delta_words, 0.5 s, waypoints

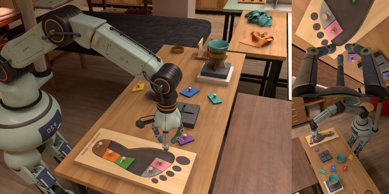R 29 628 611, -1 100 1, 16 -1 99, 28, tips 0 -22 146, 19 11 147, -19 11 146. Base. Camera 1570, -4 58 81, 100 7 0

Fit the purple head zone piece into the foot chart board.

R right 61 down 3 away 78 tipnear 1 cw 35 tipright 1 open 1t500500500i501500500m500500500
